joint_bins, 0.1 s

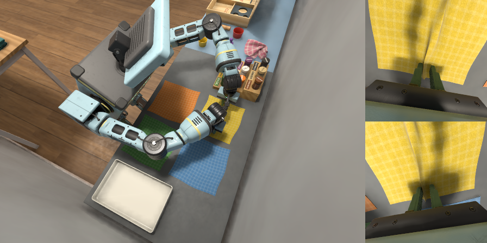R joints 119 0 -89 66 87 -90 -25, 560 46 13, 0 0 -100, 100 3 0, 19. L joints -37 142 57 94 105 -69 -40, 556 239 13, 0 0 -100, -100 -3 0, 19. Torso joints 327. Base. Camera 646 -358 927, -25 37 -89, 87 49 -4

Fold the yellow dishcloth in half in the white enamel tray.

128 129 128 129 128 128 128 31 128 128 128 128 128 128 128 32 128 128 128 128
